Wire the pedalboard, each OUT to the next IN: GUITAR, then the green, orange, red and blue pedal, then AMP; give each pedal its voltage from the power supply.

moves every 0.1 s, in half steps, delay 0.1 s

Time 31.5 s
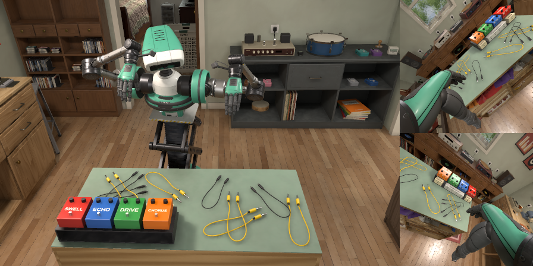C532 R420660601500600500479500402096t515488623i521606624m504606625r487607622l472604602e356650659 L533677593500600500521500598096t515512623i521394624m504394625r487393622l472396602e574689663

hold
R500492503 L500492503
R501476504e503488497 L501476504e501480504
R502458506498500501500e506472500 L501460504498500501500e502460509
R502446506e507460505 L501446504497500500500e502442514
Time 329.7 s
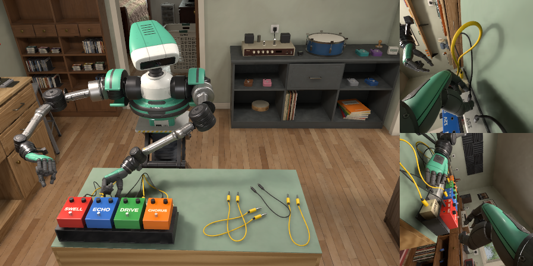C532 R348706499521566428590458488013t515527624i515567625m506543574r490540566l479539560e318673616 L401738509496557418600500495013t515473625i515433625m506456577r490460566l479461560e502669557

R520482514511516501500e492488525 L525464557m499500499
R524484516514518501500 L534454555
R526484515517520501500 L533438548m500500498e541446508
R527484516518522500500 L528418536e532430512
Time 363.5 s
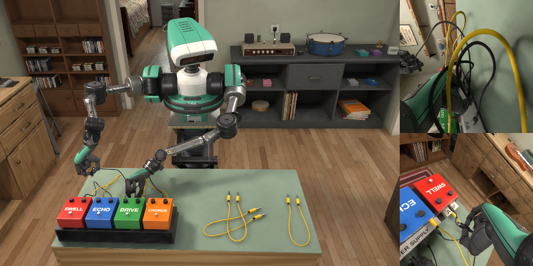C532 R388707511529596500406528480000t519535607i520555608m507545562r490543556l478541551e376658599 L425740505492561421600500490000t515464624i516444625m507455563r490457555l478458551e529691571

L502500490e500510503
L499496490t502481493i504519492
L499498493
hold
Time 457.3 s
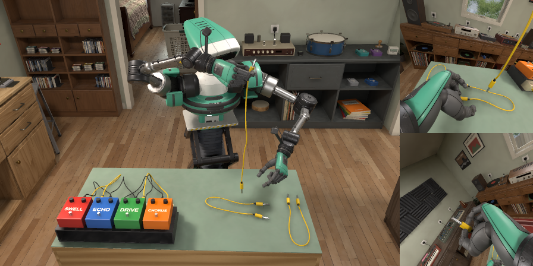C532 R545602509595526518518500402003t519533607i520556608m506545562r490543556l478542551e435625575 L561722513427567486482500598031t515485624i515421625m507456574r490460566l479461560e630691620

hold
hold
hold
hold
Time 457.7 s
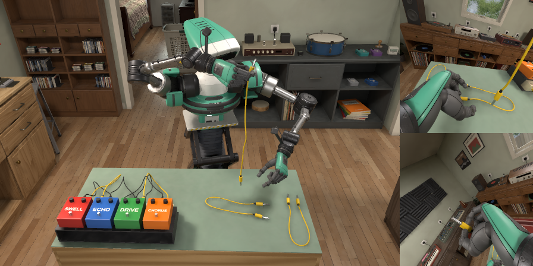C532 R545602509595526518518500402003t519533607i520556608m506545562r490543556l478542551e435625575 L561722513427567486482500598031t515485624i515421625m507456574r490460566l479461560e630691620

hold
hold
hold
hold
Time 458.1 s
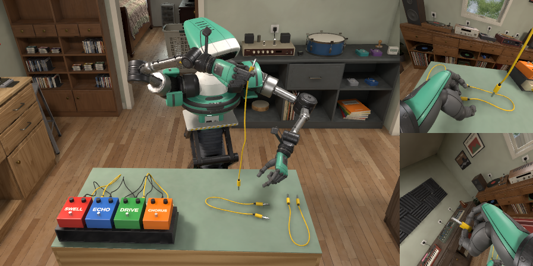C532 R545602509595526518518500402003t519533607i520556608m506545562r490543556l478542551e435625575 L561722513427567486482500598031t515485624i515421625m507456574r490460566l479461560e630691620

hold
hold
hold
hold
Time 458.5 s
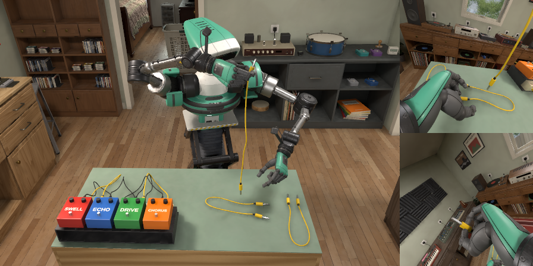C532 R545602509595526518518500402003t519533607i520556608m506545562r490543556l478542551e435625575 L561722513427567486482500598031t515485624i515421625m507456574r490460566l479461560e630691620

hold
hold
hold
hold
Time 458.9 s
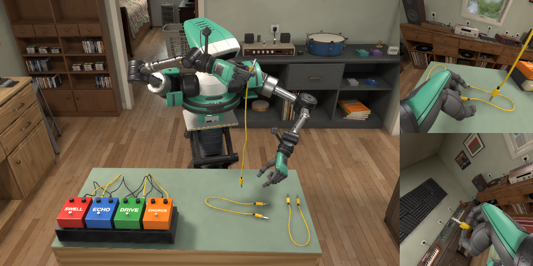C532 R545602509595526518518500402003t519533607i520556608m506545562r490543556l478542551e435625575 L561722513427567486482500598031t515485624i515421625m507456574r490460566l479461560e630691620

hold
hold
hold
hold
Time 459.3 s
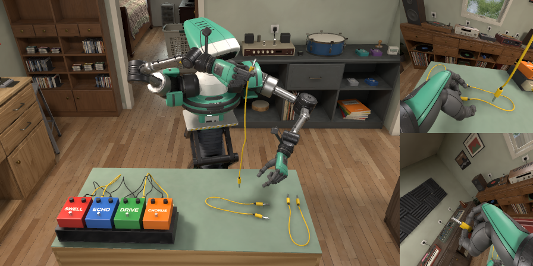C532 R545602509595526518518500402003t519533607i520556608m506545562r490543556l478542551e435625575 L561722513427567486482500598031t515485624i515421625m507456574r490460566l479461560e630691620

Rt500505497
hold
hold
hold
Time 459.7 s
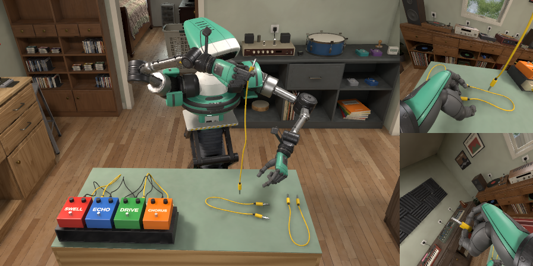C532 R545602509595526518518500402003t519533607i520556608m506545562r490543556l478542551e435625575 L561722513427567486482500598031t515485624i515421625m507456574r490460566l479461560e630691620

hold
hold
hold
hold
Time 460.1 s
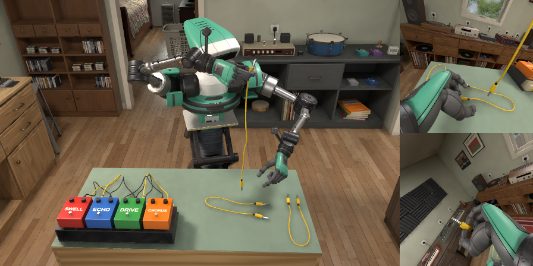C532 R545602509595526518518500402003t519533607i520556608m506545562r490543556l478542551e435625575 L561722513427567486482500598031t515485624i515421625m507456574r490460566l479461560e630691620

hold
hold
hold
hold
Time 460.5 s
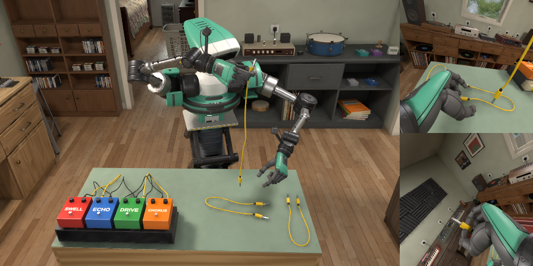C532 R545602509595526518518500402003t519533607i520556608m506545562r490543556l478542551e435625575 L561722513427567486482500598031t515485624i515421625m507456574r490460566l479461560e630691620

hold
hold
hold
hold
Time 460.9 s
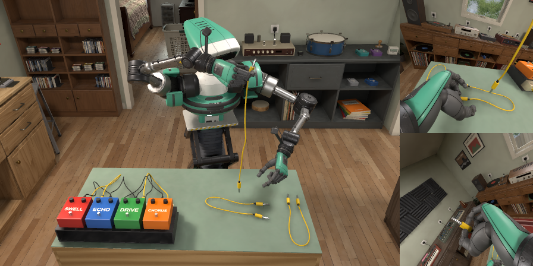C532 R545602509595526518518500402003t519533607i520556608m506545562r490543556l478542551e435625575 L561722513427567486482500598031t515485624i515421625m507456574r490460566l479461560e630691620

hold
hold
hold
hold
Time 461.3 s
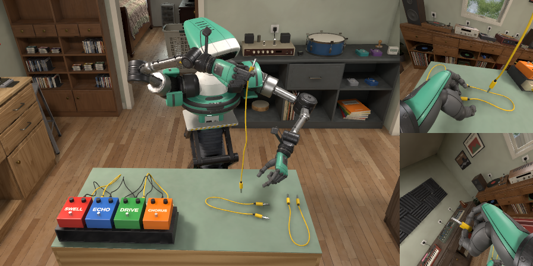C532 R545602509595526518518500402003t519533607i520556608m506545562r490543556l478542551e435625575 L561722513427567486482500598031t515485624i515421625m507456574r490460566l479461560e630691620

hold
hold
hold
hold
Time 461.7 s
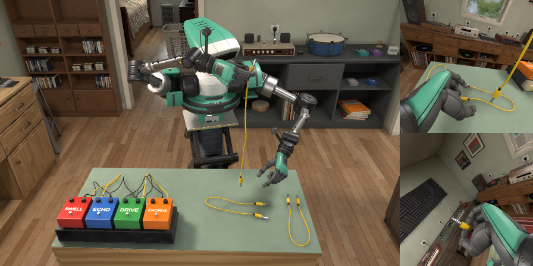C532 R545602509595526518518500402003t519533607i520556608m506545562r490543556l478542551e435625575 L561722513427567486482500598031t515485624i515421625m507456574r490460566l479461560e630691620

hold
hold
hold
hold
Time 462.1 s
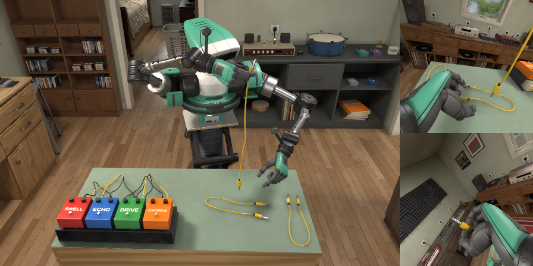C532 R545602509595526518518500402003t519533607i520556608m506545562r490543556l478542551e435625575 L561722513427567486482500598031t515485624i515421625m507456574r490460566l479461560e630691620

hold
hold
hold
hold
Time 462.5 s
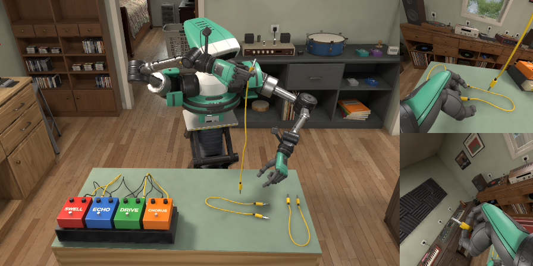C532 R545602509595526518518500402003t519533607i520556608m506545562r490543556l478542551e435625575 L561722513427567486482500598031t515485624i515421625m507456574r490460566l479461560e630691620

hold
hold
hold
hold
